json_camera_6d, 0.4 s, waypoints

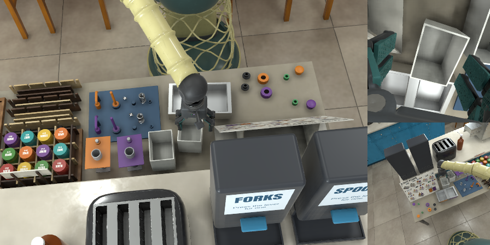R 40 3 1478, 6 46 89, -100 -4 8, 91. Camera 2289, -5 -45 -89
{"arm": {"position": [0.040, 0.003, 1.478], "rotation": [-0.070, 0.887, -0.456, -0.996, -0.035, 0.085], "gripper": 0.091}}

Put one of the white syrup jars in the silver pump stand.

{"arm": {"position": [0.022, -0.028, 1.518], "rotation": [-0.070, 0.887, -0.456, -0.996, -0.035, 0.084], "gripper": 0.091}}
